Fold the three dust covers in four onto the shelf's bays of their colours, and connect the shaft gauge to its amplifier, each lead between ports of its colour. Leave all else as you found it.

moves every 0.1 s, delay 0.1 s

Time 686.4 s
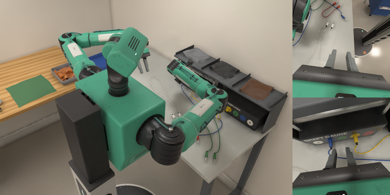C540 R566741573546580538563500423026e581690466 L501710555530581449414499450029e393671572

R495500502499500500500 B500468498
B500486499
hold
hold
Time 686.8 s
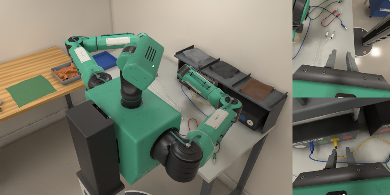C540 R576741561546580538563500422026e589690456 L511709543529581449413499450029e402671562

hold
hold
hold
hold
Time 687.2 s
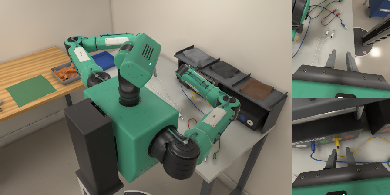C540 R575741562546580537563500422026e589690456 L510710545529581449413500450029e402671562

hold
hold
hold
hold
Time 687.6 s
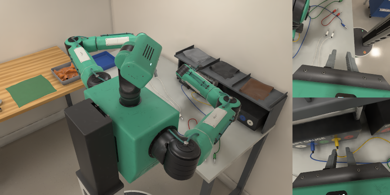C540 R575741562546580537563500422026e589690456 L510710545529581449413500450029e402671562

R502497491500498500500 L501500497
R503495483500496500500 L502501497500501500500
R506493471500494500500 L505503495500502500500
R508492461500491500500 L507505494500502500497
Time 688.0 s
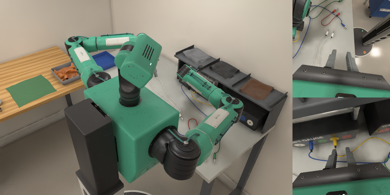C540 R576741559545580538565500424026e592690453 L510710544529581448413500451029e402671562

R510490454500489501500e538494461 L508506493501502500500
R511489451500489501500e538492456 L508506493501502500500
R511490450500488501500e535493453 L508507492500503500500
R511491450499487500500 L510508491500504500500
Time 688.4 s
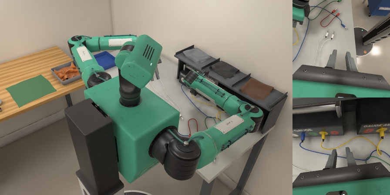C540 R580737541539580545575500434026e608688436 L514713542527581448412500453026e406671564

R513492451499486500500 L513509489500504500500
R515494451500484501500 L516511486500505500500
R516496451500483501500e524495438 L517512484501505500500
R516496451500482500500e520492436 L518512482501506499500
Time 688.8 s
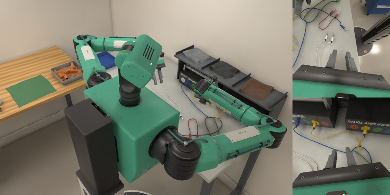C540 R586734521529581552587500451026e621686413 L519717538524581446409499459026e413671567

R516495452500482500500e515491436 L518511482500506499500
R516495451500482500500e510490435 L518512483500506500500
R517496450500482501500 L519512482500506500500
R516496451500483501500 L519512482500506500500
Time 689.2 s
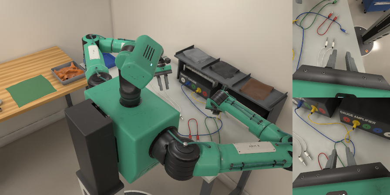C540 R593733500515581557597500475026e628682386 L527723531519581444405500467026e424672571

R516496450500482500500 L519512482500505500500
R516495451500482500500 L518512483500505500500
R516495450500482500500 L517512483500506500500
R516495450500482501500 L518513483500506499500e533502503
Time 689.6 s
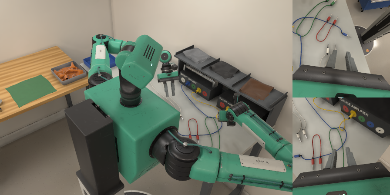C540 R600731480500581559600500501026e627679358 L535728524514581443403499475026e437673573

R515496451500483501500 L518514481500506499500e533501502
R516497450500482500500 L518515477500506500500
R515498449500482500500e479497455 L518516473500506500500
R514499449500482500500e479495461 L518517470500507500500
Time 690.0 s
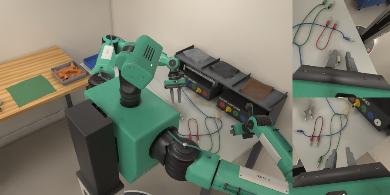C540 R607730459484581557596500527026e619677334 L543735516509581442401500485026e450675574

R513499449500482500500 L518519469501507500500
R513500450500482500500 L518519469501506499500
R513499449500481500500 L518519468500506499500
R513499449500481500500 L518518468500507500500e540512490
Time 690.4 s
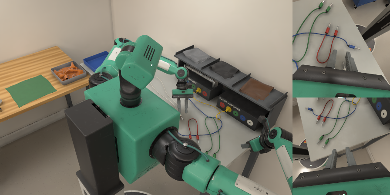C540 R612730440472581552588500548026e609676318 L551742505503581442400499493026e467679572

R513499450500482500500 L518518469500507500500e541509488
R512499455500484499500 L515517472500506500500
R509499465499487499500 L511513478500504499500
R505499478499491500500 L507507487500503499500
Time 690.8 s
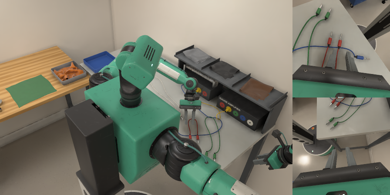C540 R620730417458580543571499571026e602675309 L559751490496581442400499505026e483684568

R501499490 L503503494
hold
R499500500
hold
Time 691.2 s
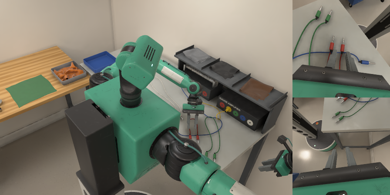C540 R621730411455581539565500576026e601675308 L562753487495581442400500507026e487686566

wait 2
R498499501 L498499501
R497499502
L498500501
hold
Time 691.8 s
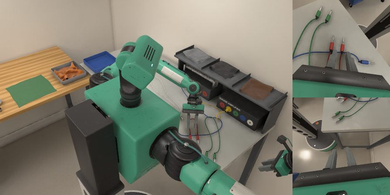C540 R621730411455581538565500576026e601675308 L562753487496581442400500507026e487686566

hold
hold
L497503497
L496508494500499500500
L495514492
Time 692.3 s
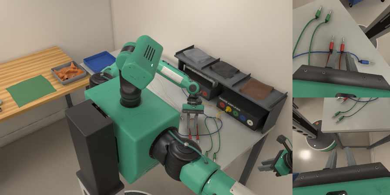C540 R621730412455581538565500576026e601675308 L561754486496581442400500507026e487686566

L494516491500499500500e503506498
L495515491
L497511493
L498507495
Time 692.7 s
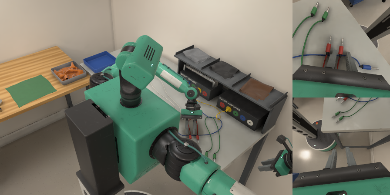C540 R621730412455581538565500576026e601675308 L560760483496581442400499506026e488689565

L498504497
L498502499
hold
hold
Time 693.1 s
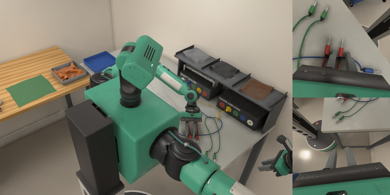C540 R621730412455581538565500576026e601675308 L560763481496581442400499506026e489690564

L499499500500500500489
hold
hold
hold
L499499500500500499485
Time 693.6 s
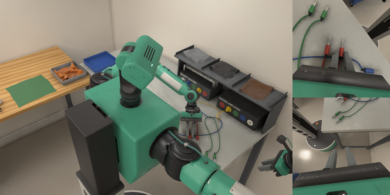C540 R621730412455581538565500576026e601675308 L560763481496581442400499506015e489690564

hold
hold
hold
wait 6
L499496501500499500500
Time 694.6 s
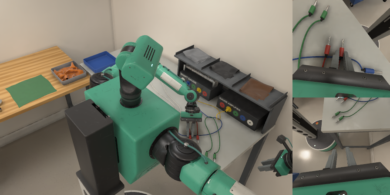C540 R621730412455581538565500576026e601675308 L560762481497581442400500506013e489690564

L499492503500497500500
L500486506500496500500
L500482509500494500500
L501482510500492500500
